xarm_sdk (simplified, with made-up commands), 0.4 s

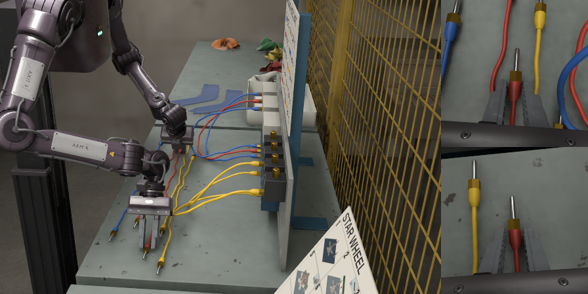R 313 -364 16, -1 -55 -84, -100 2 0, 20. L 320 211 15, 1 55 -84, 100 -1 0, 17. Base. Camera 545 -1401 771, -4 91 -42, 100 6 2
right.set_servo_cartesian([312.8, -364.0, 15.5, -180.0, -33.1, -91.0])
right.set_gripper_position(156)
left.set_servo_cartesian([320.5, 211.3, 15.5, -179.9, -33.3, 89.3])
left.set_gripper_position(130)
base.move(0.0, 0.0, 0.0)

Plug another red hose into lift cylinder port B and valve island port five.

right.set_servo_cartesian([312.0, -363.2, 12.9, -180.0, -33.1, -91.0])
right.set_gripper_position(1)
left.set_servo_cartesian([320.4, 211.5, 14.2, -180.3, -33.0, 89.5])
left.set_gripper_position(0)
base.move(0.2, 0.0, 0.0)
